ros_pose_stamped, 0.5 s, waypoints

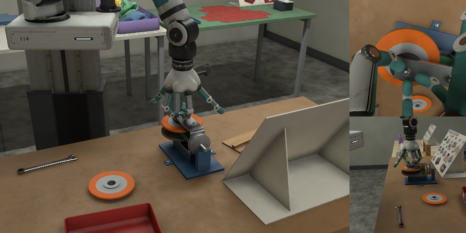R 335 437 117, 0 0 -100, 95 -31 0, 24, tips 0 -21 132, 111 -36 131, 12 16 133, -12 16 132, -108 -35 133. Camera 1439 381 664, -89 3 -45, 3 100 1
pose: {position: {x: 0.3350, y: 0.4373, z: 0.1170}, orientation: {x: -0.811, y: -0.585, z: -0.001, w: 0.002}}
gripper: {position: 0.0243}
thumb: {thumb_x: 0.0000, thumb_y: -0.0206, thumb_z: 0.1323}
index: {index_x: 0.1111, index_y: -0.0361, index_z: 0.1309}
middle: {middle_x: 0.0119, middle_y: 0.0161, middle_z: 0.1326}
ring: {ring_x: -0.0121, ring_y: 0.0157, ring_z: 0.1320}
little: {little_x: -0.1081, little_y: -0.0353, little_z: 0.1334}

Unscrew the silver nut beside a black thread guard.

pose: {position: {x: 0.3347, y: 0.4385, z: 0.1152}, orientation: {x: -0.948, y: -0.320, z: 0.001, w: 0.000}}
gripper: {position: 0.0246}
thumb: {thumb_x: 0.0000, thumb_y: -0.0207, thumb_z: 0.1327}
index: {index_x: 0.1140, index_y: -0.0368, index_z: 0.1279}
middle: {middle_x: 0.0124, middle_y: 0.0165, middle_z: 0.1329}
ring: {ring_x: -0.0124, ring_y: 0.0159, ring_z: 0.1322}
little: {little_x: -0.1120, little_y: -0.0366, little_z: 0.1290}
